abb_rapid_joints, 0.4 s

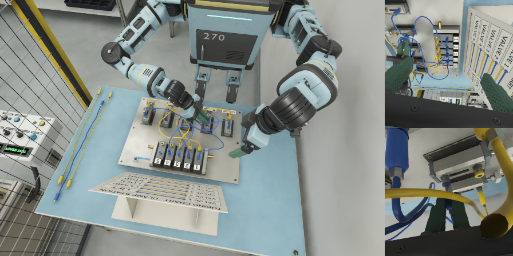R joints 73 44 -81 116 71 -42 -14, 405 -34 89, 12 70 -70, -99 17 0, 11. L joints 116 10 -81 40 109 -96 -70, 618 74 344, -9 -37 -93, 97 -25 1, 110. Torso joints 476. Base. Camera 943 -26 911, -51 -7 -86, -15 99 1
T_ROB_R: MoveAbsJ [72.9,43.6,-81.3,115.6,71.2,-42.2,-13.7], vmax, fine, tool0;
T_ROB_R: g_MoveTo 11.4;
T_ROB_L: MoveAbsJ [116.0,9.7,-81.3,40.1,109.2,-95.8,-70.4], vmax, fine, tool0;
T_ROB_L: g_MoveTo 109.6;
Set_torso [475.6];
Set_base [0.0,0.0,0.0];

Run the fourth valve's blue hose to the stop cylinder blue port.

T_ROB_R: MoveAbsJ [74.1,43.7,-80.7,116.9,71.4,-44.2,-12.1], vmax, fine, tool0;
T_ROB_R: g_MoveTo 0.3;
T_ROB_L: MoveAbsJ [116.2,9.8,-81.3,40.4,109.2,-95.8,-70.1], vmax, fine, tool0;
Set_base [0.1,0.0,0.0];
